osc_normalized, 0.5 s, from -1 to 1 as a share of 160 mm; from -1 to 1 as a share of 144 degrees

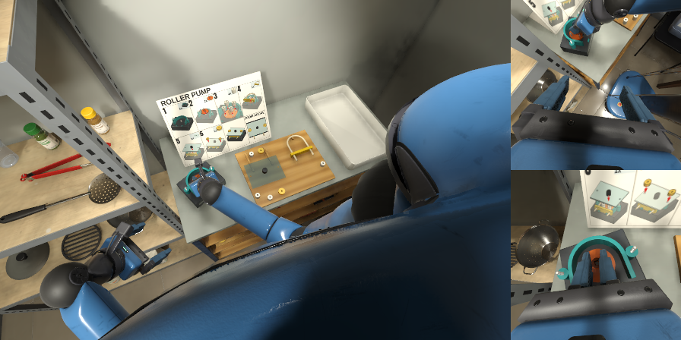R 550 -29 82, 71 9 -70, 13 -99 0, 17. L 335 155 255, 32 -48 -82, -92 -36 -15, 94. Camera 86 -31 912, 41 -22 -88, -48 -88 0

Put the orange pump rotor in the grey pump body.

[0.000, 0.000, 0.000, 0.000, 0.000, 0.000, 0.31, 0.000, 0.000, 0.000, 0.000, 0.000, 0.000, -1.00]
